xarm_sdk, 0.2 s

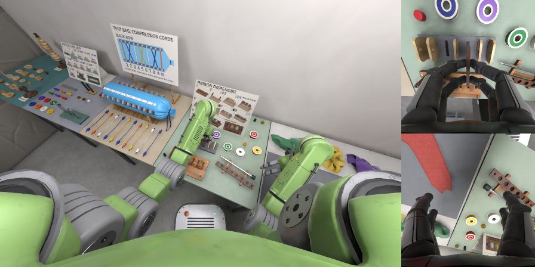R 304 -386 167, 0 0 -100, 0 100 0, 126, tips 18 -74 147, 18 74 147, -18 74 147, -18 -74 147. L 515 -24 132, 1 0 -100, -36 -93 0, 0, tips 18 8 145, 18 -8 144, -18 -8 144, -18 8 144. Base. Head 0 57. Camera 103 -1 826, 54 0 -84, 0 -100 0
right.set_servo_cartesian([304.3, -386.0, 166.7, 179.9, -0.1, 180.0])
right.set_gripper_position(850)
right.move_thumb(18.4, -73.8, 146.7)
right.move_index(18.4, 73.6, 146.7)
right.move_middle(-18.4, 73.6, 146.7)
right.move_ring(-18.4, -73.6, 146.7)
left.set_servo_cartesian([515.1, -23.9, 132.5, -180.0, -0.4, -21.1])
left.set_gripper_position(0)
left.move_thumb(18.4, 7.6, 144.6)
left.move_index(18.4, -8.0, 144.0)
left.move_middle(-18.4, -7.7, 144.0)
left.move_ring(-18.4, 7.8, 143.7)
base.move(0.0, 0.0, 0.0)
head.move(0.1, 57.2)

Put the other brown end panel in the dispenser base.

right.set_servo_cartesian([304.2, -385.9, 166.7, 179.9, -0.1, 180.0])
left.set_servo_cartesian([483.0, -21.9, 139.8, -180.1, 0.1, -21.6])
left.move_thumb(18.4, -14.4, 131.6)
left.move_index(18.4, 23.1, 123.8)
left.move_middle(-18.4, 23.2, 123.9)
left.move_ring(-18.4, -22.0, 124.8)
base.move(0.0, -0.1, 0.0)
head.move(-0.1, 57.2)
